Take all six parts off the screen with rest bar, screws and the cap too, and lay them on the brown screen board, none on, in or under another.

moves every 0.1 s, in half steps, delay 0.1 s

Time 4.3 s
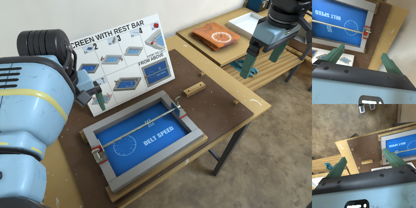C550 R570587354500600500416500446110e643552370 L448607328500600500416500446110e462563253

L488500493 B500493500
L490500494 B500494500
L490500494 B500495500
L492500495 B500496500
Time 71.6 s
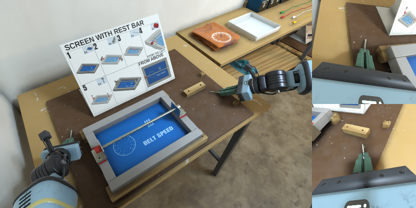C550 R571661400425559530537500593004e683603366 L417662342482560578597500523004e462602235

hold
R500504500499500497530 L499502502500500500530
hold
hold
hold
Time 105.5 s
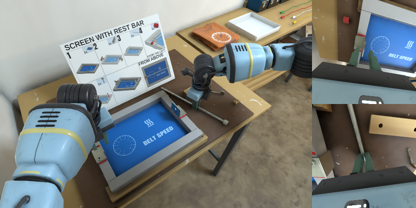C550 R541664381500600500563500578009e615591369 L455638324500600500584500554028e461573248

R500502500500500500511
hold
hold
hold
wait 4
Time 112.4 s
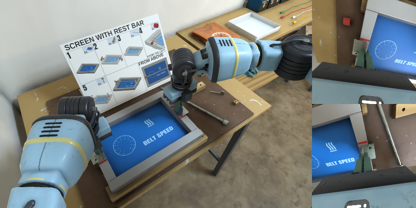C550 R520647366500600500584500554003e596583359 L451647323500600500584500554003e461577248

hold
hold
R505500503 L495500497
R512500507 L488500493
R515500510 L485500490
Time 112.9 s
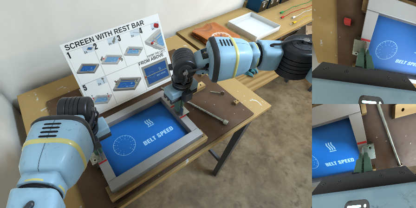C550 R521647366500600500584500554003e597583360 L451647322500600500584500554003e461577247

R514498509 L486500491
R514498509 L486500491
R514500509 L486500491
R514500509 L486500491
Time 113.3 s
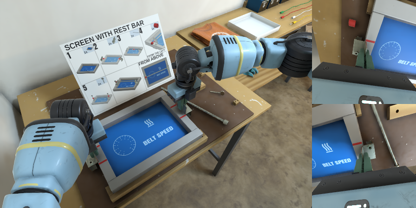C550 R524647368500600500584500554003e600583362 L448647320500600500584500554003e461577246

R515498510 L486500491
R520494513 L486498491
R526490514 L488498490
R531488515 L490500489
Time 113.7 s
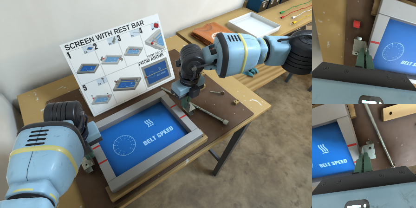C550 R527646370500600500584500554003e603583364 L445647318500600500584500554003e460578245

R534488514 L490500489
R536490513 L492502490
R539492513 L494502491
R543496511e542488519 L497502493
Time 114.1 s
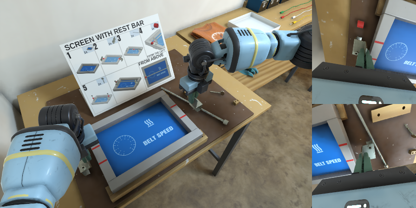C550 R535644373500600500584500554003e610581368 L443648316500600500584500554003e460578243

R547500508 L499502494
R552500511 L499502494
R556500516 L498504496
R557500515 L499508497
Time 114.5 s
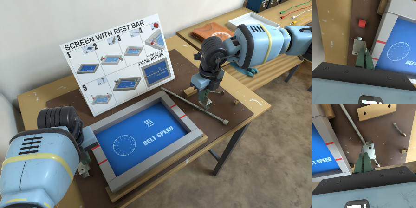C550 R545644376500600500584500554003e620580373 L442648315500600500584500554003e460578241

R556502509 L500510496
R548502506 L499510494
R542502505 L499508494
R533504504
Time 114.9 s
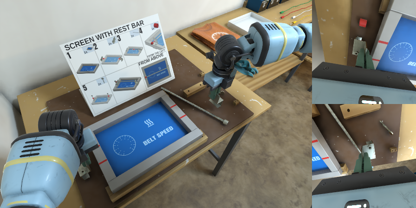C550 R556644378500600500584500554003e632579376 L442650314500600500584500554003e460579241

R526508504
R519516503 L500500500
R516520501
R513524499
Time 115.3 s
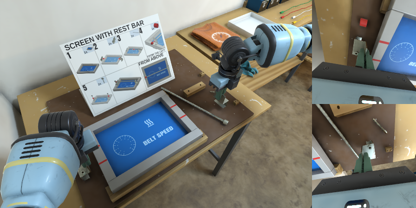C550 R562647379500600500584500554003e638580377 L442651314500600500584500554003e460579241

R509522501
R504514500
R502504501
hold
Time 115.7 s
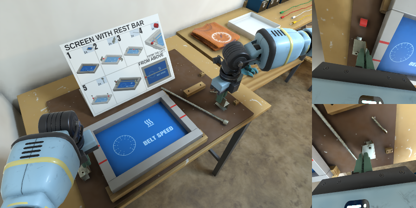C550 R563651379500600500584500554003e639582377 L442651314500600500584500554003e460579241

hold
R501500498
R501502498 L502502501
R500504500
L500502500
R500500500 L498502499
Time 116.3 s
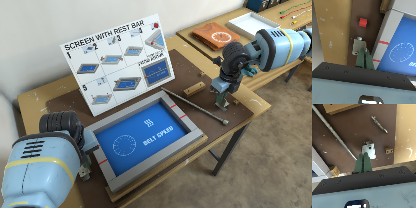C550 R563651379500600500584500554003e639583377 L442651314500600500584500554003e460579241

hold
hold
hold
R500500500500500500514 L500498500500500500514
R500500500500500500511 L500498500500500500511
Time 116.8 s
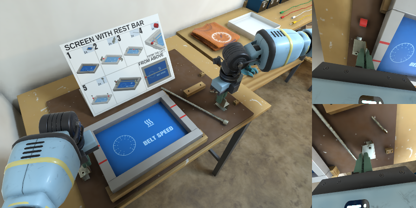C550 R563651379500600500584500554003e639583377 L442652314500600500584500554003e460580241

hold
hold
hold
hold
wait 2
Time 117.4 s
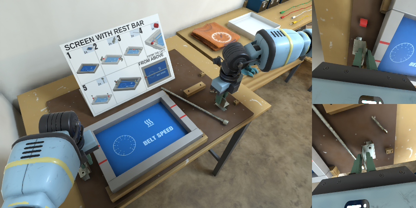C550 R563651379500600500584500554014e639583377 L442651314500600500584500554014e460580241

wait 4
R500486500500500500518 L500488500500500500518
R497474501 L500474500
R500466500 L501466498
R501468498 L502466497
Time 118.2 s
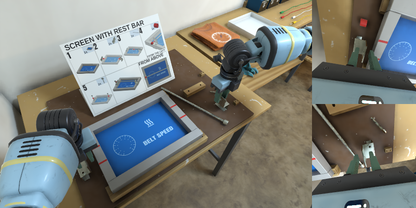C550 R563648379500600500584500554032e639581377 L442648314500600500584500554032e459579240

R502466501 L500468500
R502468501 L498468503
R500468500 L501470503e502482501
R499470502 L502472501
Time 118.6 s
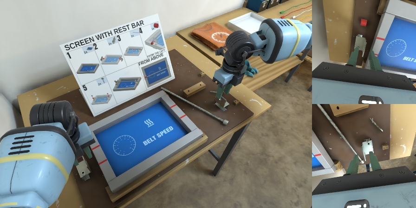C550 R564641379500600500584500554032e640578377 L442641314500600500584500554032e459576239

R499480502 L502482501
R500496500500500500500
hold
hold
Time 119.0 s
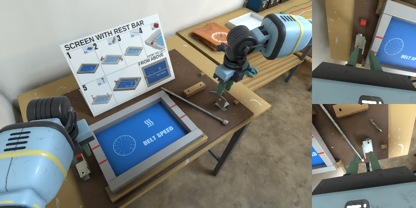C550 R563637379500600500584500554032e640576377 L442638314500600500584500554032e460574239

R508482503500500500540 L502482501500500500540
R517462506500500500540 L503466502500500500540
R524450508500500500540 L505452503500500500540
R526448507500500500540e526470500 L507448504500500500540
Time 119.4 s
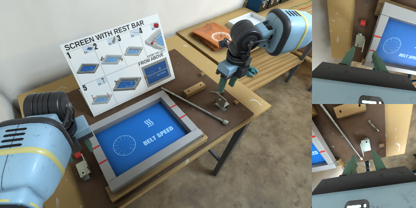C550 R566632380500600500584500554053e642574377 L443633314500600500584500554059e460572239

R529444506500500500540e527466498 L507440507500500500540
R531444508500500500535 L507440504500500500529
R530442509 L508436503
R529444506 L507442500
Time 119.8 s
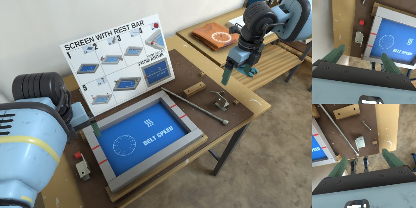C550 R572620382500600500584500554109e648568376 L444620315500600500584500554110e460568240

R525448506 L504448500
R518460505 L502458501
R510478504 L502478501
L502492501
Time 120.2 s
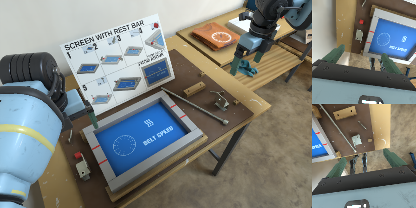C550 R577610383499600500584500554110e653564376 L445610315500600500584500554110e461564240

hold
hold
hold
hold
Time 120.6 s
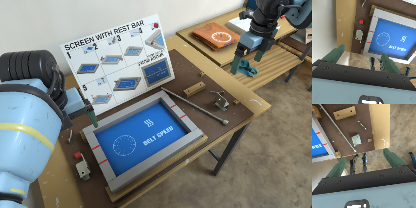C550 R577610383500600500584500554110e653564376 L445610315500600500584500554110e461563240

hold
hold
hold
hold
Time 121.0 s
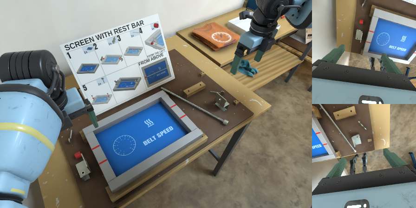C550 R577610383500600500584500554110e653564376 L445610315500600500584500554110e461563240

hold
hold
hold
hold
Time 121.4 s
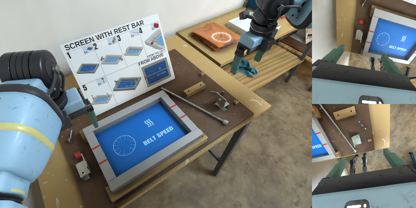C550 R577610383500600500584500554110e653564376 L445610315500600500584500554110e461563240

done
